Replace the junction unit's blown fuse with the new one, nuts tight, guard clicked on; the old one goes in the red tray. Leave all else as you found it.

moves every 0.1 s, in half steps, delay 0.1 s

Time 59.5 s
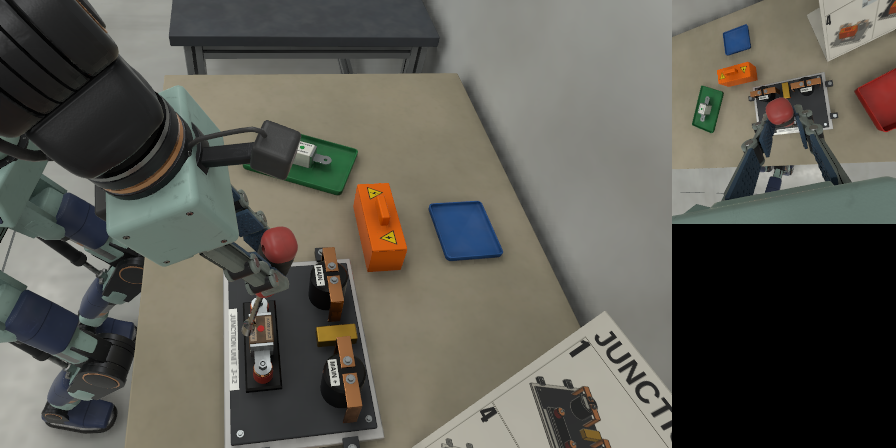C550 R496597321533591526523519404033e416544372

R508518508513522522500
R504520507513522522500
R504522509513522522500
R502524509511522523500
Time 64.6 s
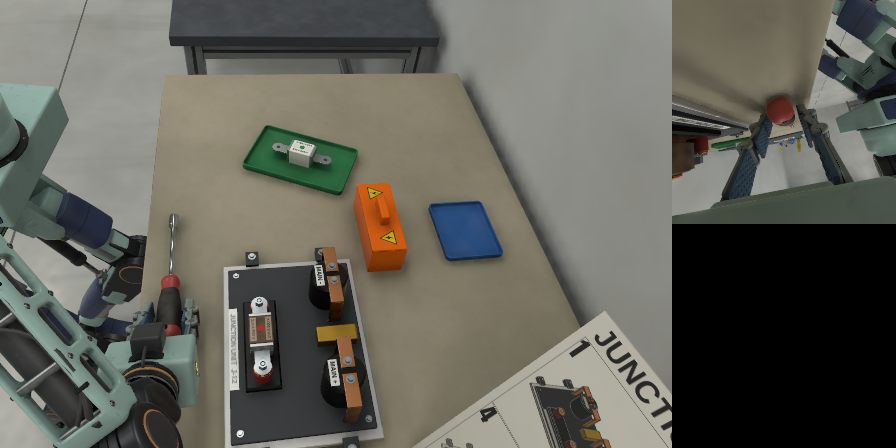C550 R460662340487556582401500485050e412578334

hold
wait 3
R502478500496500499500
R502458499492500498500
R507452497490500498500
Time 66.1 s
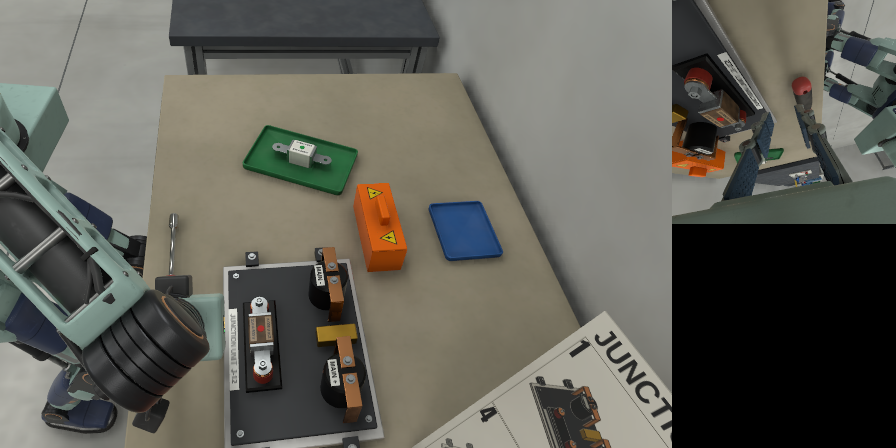C550 R472648333494583555401500489036e412562346

R543492475468504495496
R541492475470504495500
R541492475468504497496
R540490477468504497500
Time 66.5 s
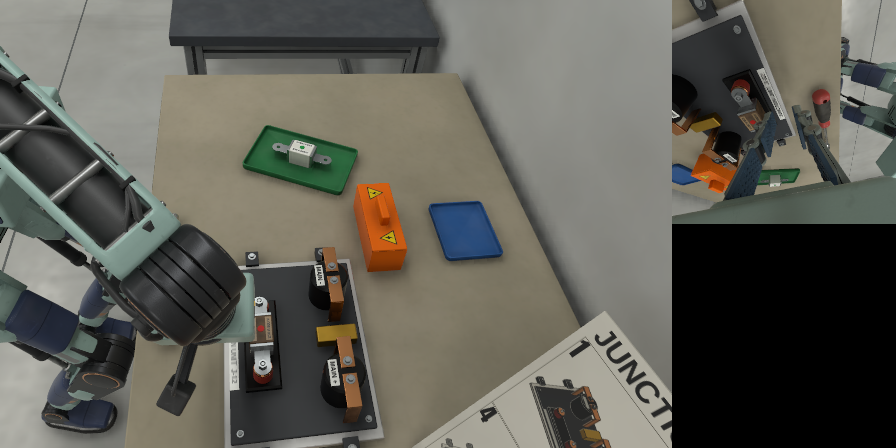C550 R483646326498595532400500492026e416556354

R540490477468502497496
R539492476468504497500
R536496480470504495500
R526502486478502497500
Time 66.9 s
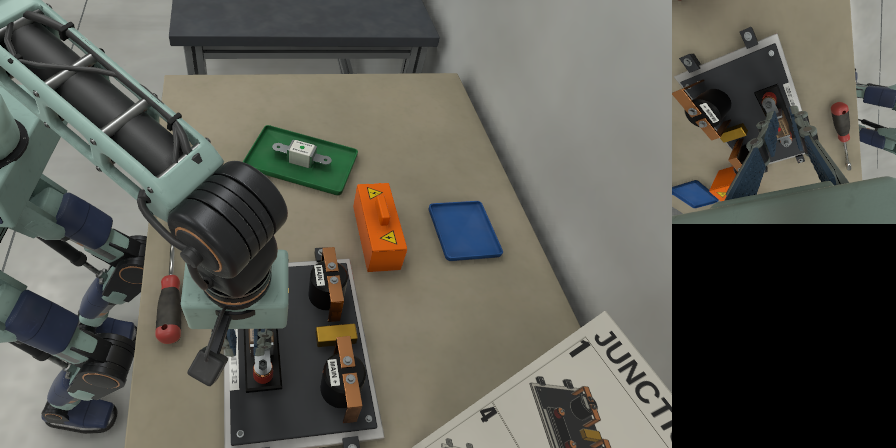C550 R491644321501600509400502494022e419553361

R521508491488500497500
R515516495494500499500
R511516498494502499500
R506510501
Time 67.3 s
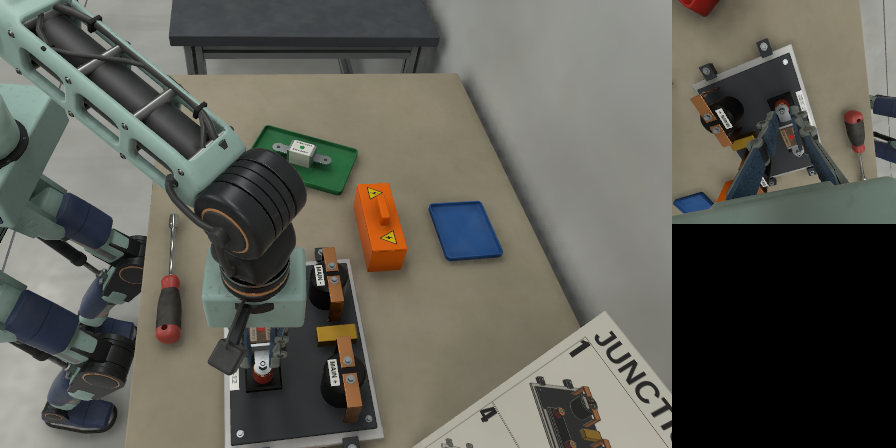C550 R494647320502600503400502495022e421553362

R502502500498500500500
hold
hold
R500508500500502500496
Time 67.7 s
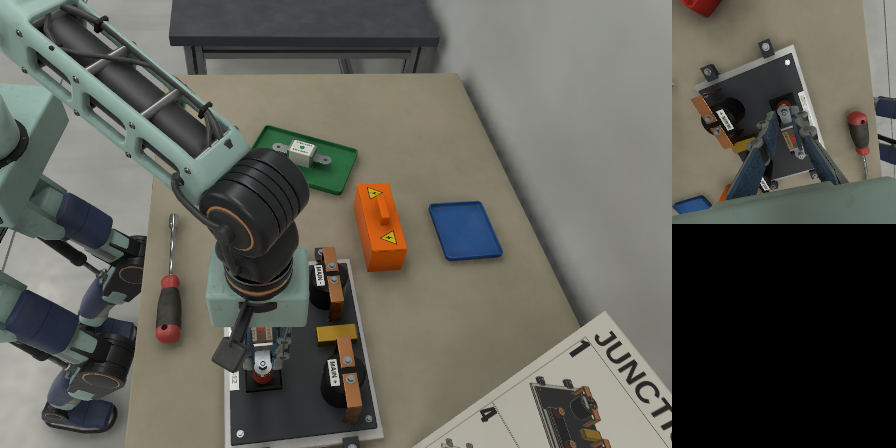C550 R495647320502600502400502495022e422553363

R500514500500502500494
R500516500500502500500
R500514498500504500500
R500510498
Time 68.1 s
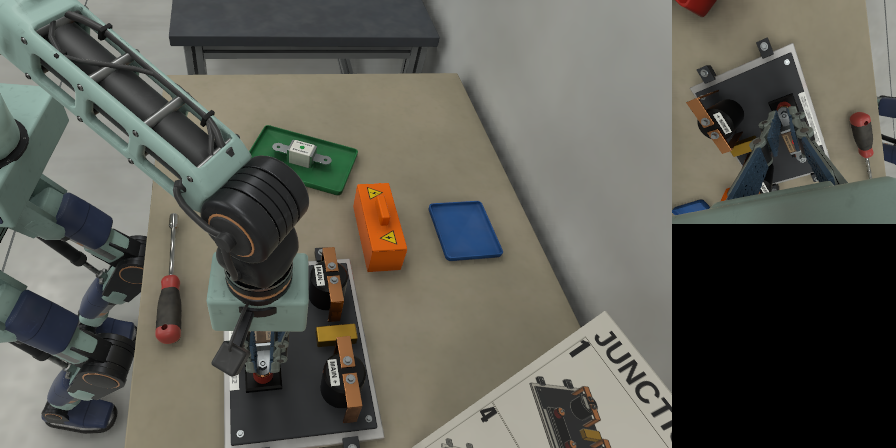C550 R495650320502600501400502497016e422554363

R500504500
hold
hold
R500500500500500500484
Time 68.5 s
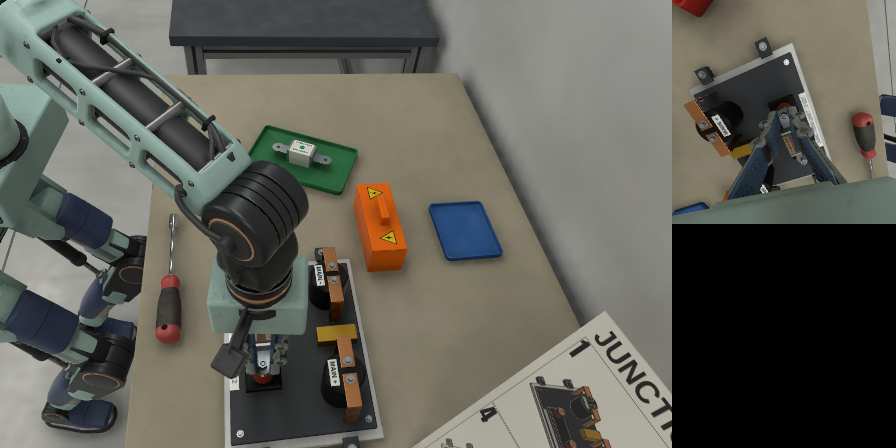C550 R495651320502600501400502498016e422554363

hold
hold
hold
hold
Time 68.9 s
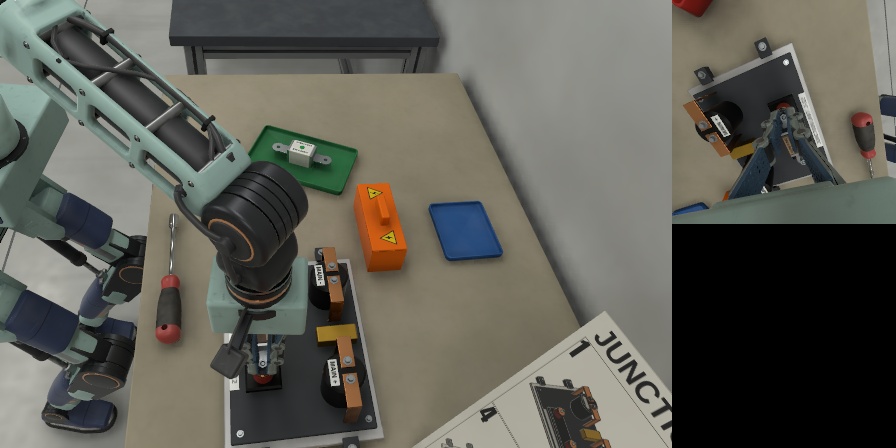C550 R495651320502600501400502498010e422554363

hold
R500500500500484500500
R500500500500464500500
R500500500500436500500
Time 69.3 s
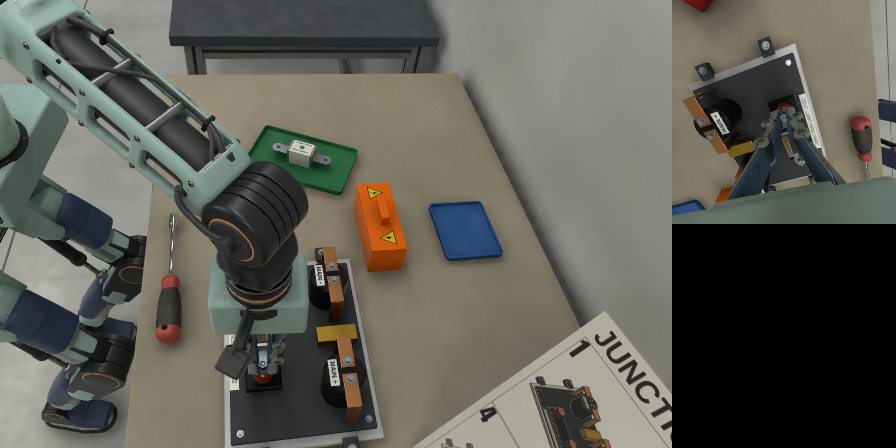C550 R495651320502600502401502489009e422554362

R500500500500412500500e487504478
R500500500500400500500
R500500500500396500500
R502500500500396500500
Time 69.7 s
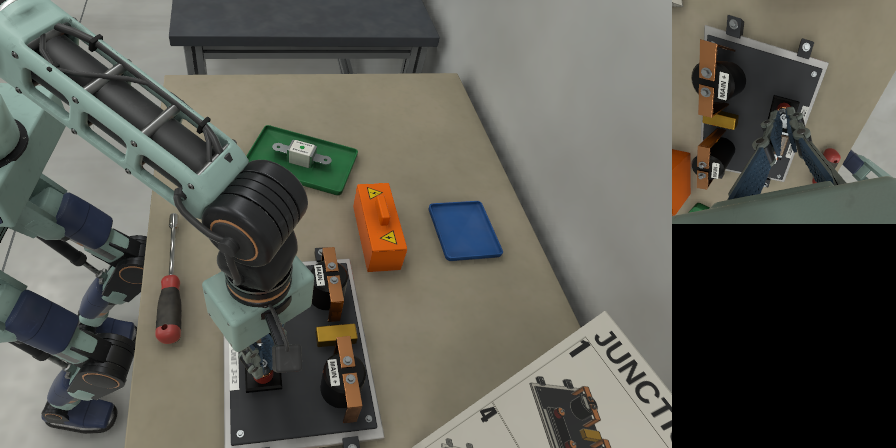C550 R495651320500600502436502423009e419555358

R502500500502398500500
R502500500502398499500
R502500500500398498500e484510474
R502500500500396498500
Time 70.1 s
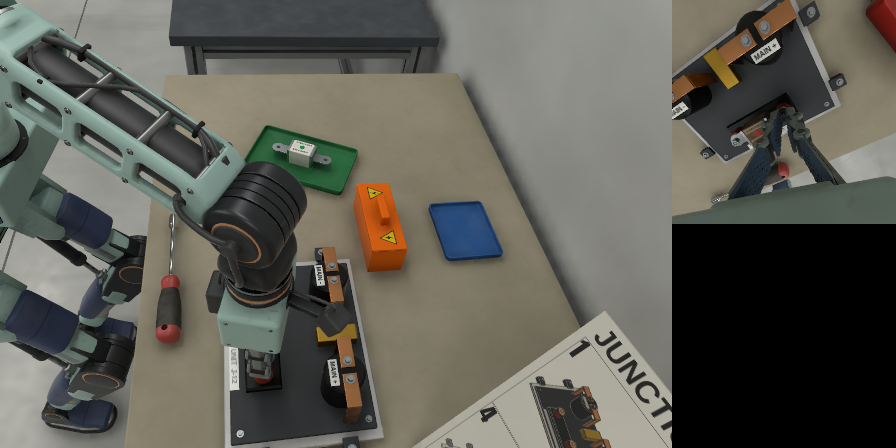C550 R495651320499600502498502400009e418557355

R502500500500396500500
R501500502500398500500
R501500502500398500500
R501500502500396498500
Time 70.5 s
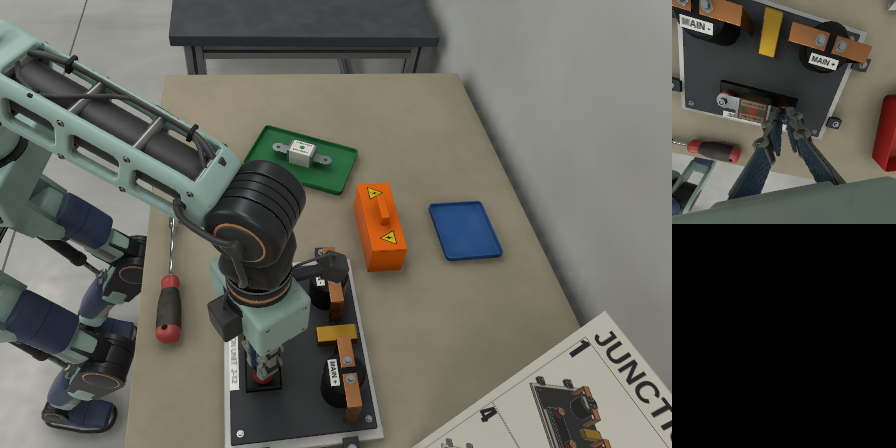C550 R494651320497600500569502427009e415559350

R501500502502396499500e486518474
R501500502502398500500
R501500502500398500500
R501500502500398498500
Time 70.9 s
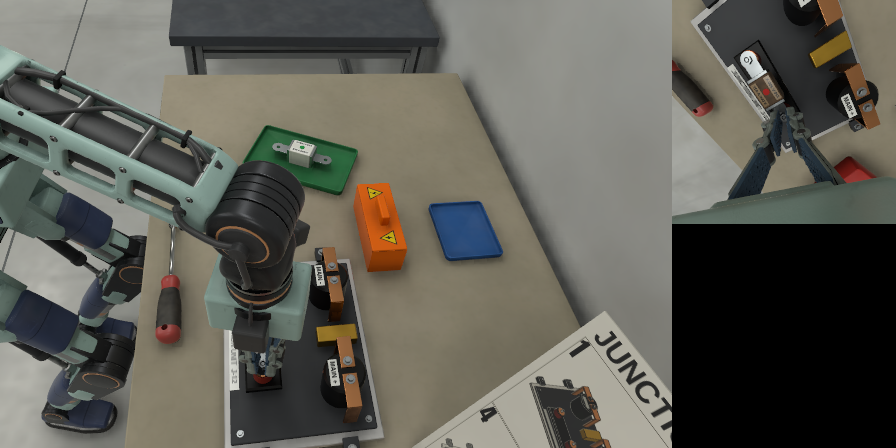C550 R494651320498600498600502506009e412563345

R500500502502402499500
R500500502502424500500
R500500502500452500500e495512486
R500500502500476500500
